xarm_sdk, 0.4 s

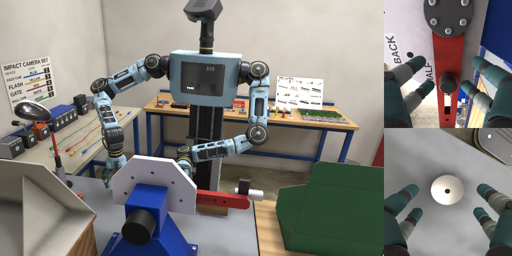R 388 -300 859, 0 0 -100, -50 86 0, 75, tips 19 -46 131, 19 45 131, -19 45 131, -19 -45 131. L 543 19 1000, 99 16 0, 0 0 -100, 58, tips 19 38 131, 19 -36 131, -19 -27 129, -19 26 129. Base. Camera 1203 191 1513, -90 -19 -39, -22 97 4
right.set_servo_cartesian([388.4, -299.8, 858.6, 180.0, 0.0, -149.8])
right.set_gripper_position(569)
right.move_thumb(18.9, -45.5, 131.1)
right.move_index(18.6, 45.5, 131.2)
right.move_middle(-18.6, 45.2, 130.9)
right.move_ring(-18.6, -45.2, 131.0)
left.set_servo_cartesian([542.8, 18.7, 1000.2, -89.9, 0.2, -80.8])
left.set_gripper_position(440)
left.move_thumb(18.6, 37.7, 131.3)
left.move_index(18.6, -36.3, 131.3)
left.move_middle(-18.6, -27.0, 129.1)
left.move_ring(-18.6, 26.4, 129.4)
base.move(0.0, 0.0, 0.0)

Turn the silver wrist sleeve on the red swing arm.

right.set_servo_cartesian([388.0, -299.8, 858.8, 180.0, 0.0, -149.8])
right.set_gripper_position(570)
right.move_thumb(18.4, -46.1, 130.9)
right.move_index(18.6, 45.2, 131.2)
right.move_middle(-18.6, 45.2, 130.8)
left.set_servo_cartesian([509.6, 17.6, 1000.5, -89.8, 0.2, -80.7])
left.set_gripper_position(492)
left.move_thumb(18.6, 40.3, 130.9)
left.move_index(18.6, -40.7, 130.9)
left.move_middle(-18.6, -39.9, 131.1)
left.move_ring(-18.6, 39.8, 130.3)
base.move(0.0, 0.1, 0.0)
